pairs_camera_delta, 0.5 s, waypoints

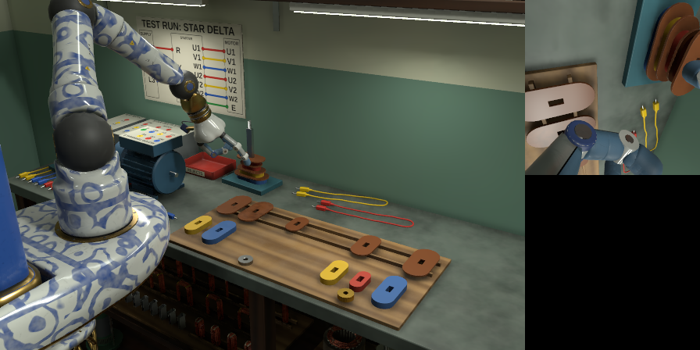R -100 -40 1552, 40 75 52, 82 -55 17, 99, tips 0 28 101, 63 36 147, -63 36 147. Base. Camera 693, -3 -92 -39

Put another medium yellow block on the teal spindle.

position x=-50 y=+53 z=-77 rotation rx=+0.4 ry=+32.9 rz=+12.8 grip=-1 thumb thumb_x=+0 thumb_y=-1 thumb_z=-2 index index_x=+0 index_y=+0 index_z=+0 middle middle_x=+0 middle_y=+0 middle_z=+0 | base forward=+0 left=+0 turn_left=+0.0
